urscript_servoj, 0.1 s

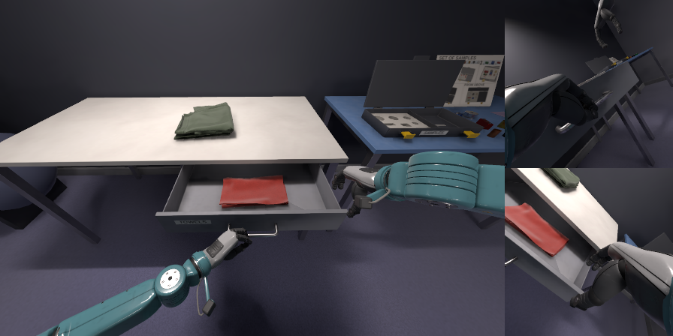R joints 104 69 -92 137 -130 74 -107, 485 -243 882, 5 0 -100, 100 3 5, 72, tips 15 3 125, 21 90 125, 4 90 125. L joints 24 39 -59 112 124 13 -83, 444 17 712, 39 -59 -70, -61 40 -68, 0, tips 15 -40 124, 21 -51 125, 5 -47 124. Torso joints 184. Base. Head 0 42. Camera 206 0 1243, 74 0 -67, 0 -100 0
servoj([1.8136, 1.1967, -1.6071, 2.3973, -2.2636, 1.2987, -1.8635]) # right
rq_move(64) # right
set_thumb([0.015, 0.003, 0.125]) # right
set_index([0.021, 0.090, 0.125]) # right
set_middle([0.004, 0.090, 0.125]) # right
servoj([0.4109, 0.6849, -1.0271, 1.9516, 2.1715, 0.2205, -1.4419]) # left
rq_move(255) # left
set_thumb([0.015, -0.040, 0.124]) # left
set_index([0.021, -0.051, 0.125]) # left
set_middle([0.005, -0.047, 0.124]) # left
set_torso([0.184])
set_base([0.000, 0.000, 0.0000])
set_head([0.0011, 0.7344])

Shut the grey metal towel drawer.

servoj([1.8133, 1.1954, -1.6072, 2.3955, -2.2633, 1.2980, -1.8640]) # right
set_thumb([0.015, 0.004, 0.124]) # right
set_index([0.021, 0.091, 0.125]) # right
servoj([0.4541, 0.6502, -1.0364, 1.9073, 2.1792, 0.2764, -1.4568]) # left
set_thumb([0.016, -0.044, 0.123]) # left
set_index([0.021, -0.048, 0.124]) # left
set_middle([0.004, -0.049, 0.125]) # left
